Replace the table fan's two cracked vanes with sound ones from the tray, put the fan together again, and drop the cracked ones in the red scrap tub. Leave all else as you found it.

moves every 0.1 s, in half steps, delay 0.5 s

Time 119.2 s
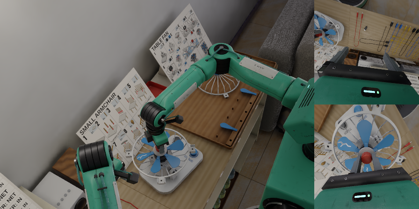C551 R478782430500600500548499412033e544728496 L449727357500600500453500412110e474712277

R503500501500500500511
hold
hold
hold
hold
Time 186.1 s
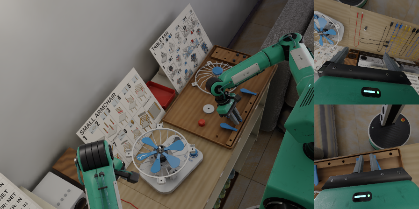C551 R565817480549582471449500414020e622751529 L449727357500600500453500412110e473713277

R502506499
hold
hold
R502500499
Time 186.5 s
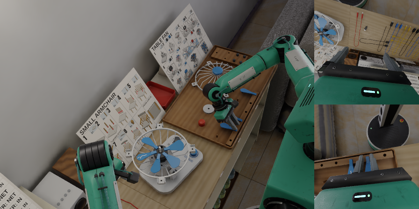C551 R563820477549582471449500414020e619752529 L449727357500600500453500412110e473713277

R502502499
R500506500
R499508498
R501510497498498501500
R502508499
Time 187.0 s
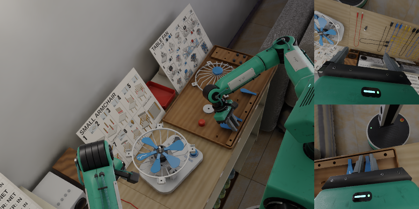C551 R563821477549582471449500414020e619752529 L449727357500600500453500412110e473713277

R503506501500500500500
R501504502
hold
R502500499
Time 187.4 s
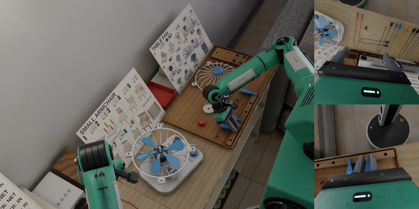C551 R563823477549582471449500414020e618753529 L449727357500600500453500412110e473713277

hold
hold
hold
hold
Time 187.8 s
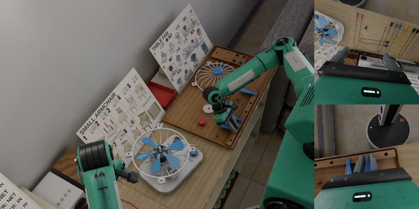C551 R563824477549582471449500414020e618754529 L449727357500600500453500412110e473713277

hold
R502500499500500500494
hold
hold
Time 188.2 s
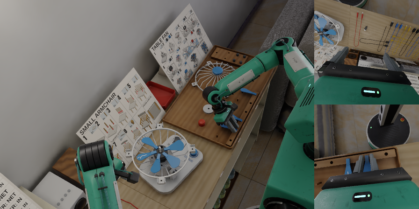C551 R563824477549582471449500414020e618754529 L449727357500600500453500412110e473713277

R502500499500500500495
hold
R502500499500500500496
hold
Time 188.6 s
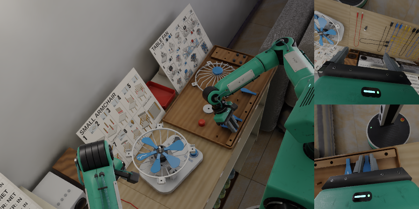C551 R563824477549582471449500414014e618754529 L449727357500600500453500412110e473713277

hold
hold
hold
hold
hold
